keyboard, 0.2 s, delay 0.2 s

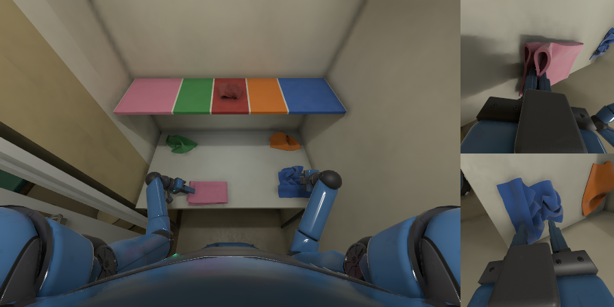R 371 727 348, 0 91 42, 0 -42 91, 45. L -222 847 338, 67 74 2, 74 -67 3, 9. Base. Head 0 54. Camera 1697, 0 81 58, 100 0 0

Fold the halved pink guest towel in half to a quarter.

L> d1 r1 x3
